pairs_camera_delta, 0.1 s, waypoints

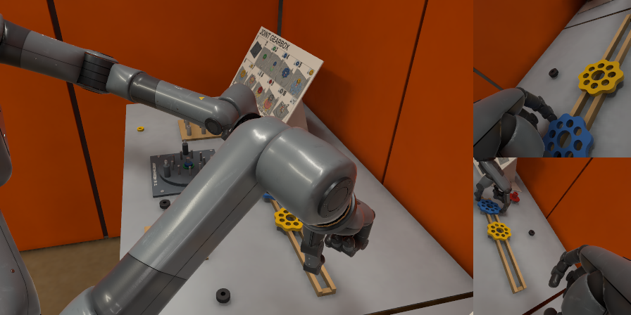R 127 139 537, 0 86 52, 68 -38 63, 15, tips 17 24 108, 26 68 109, 6 44 75, -13 40 67. L 97 64 925, 1 86 52, -97 -13 22, 45, tips 17 -3 124, 27 -86 125, 6 -44 75, -13 -40 67. Base. Camera 559, 0 -85 -52

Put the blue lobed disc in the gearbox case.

R: position x=+0 y=-1 z=+1 rotation rx=+0.2 ry=-0.3 rz=-0.5 grip=+1 thumb thumb_x=+0 thumb_y=-1 thumb_z=+0 index index_x=+0 index_y=-1 index_z=+0 middle middle_x=+0 middle_y=+0 middle_z=-1 ring ring_x=+0 ring_y=+0 ring_z=+0 | L: position x=+0 y=+1 z=+0 rotation rx=+0.5 ry=-0.2 rz=+0.4 grip=-17 thumb thumb_x=+1 thumb_y=-15 thumb_z=+0 index index_x=-1 index_y=+15 index_z=-1 middle middle_x=+0 middle_y=+0 middle_z=-3 ring ring_x=+0 ring_y=+0 ring_z=-3 | base forward=+0 left=+0 turn_left=+0.0
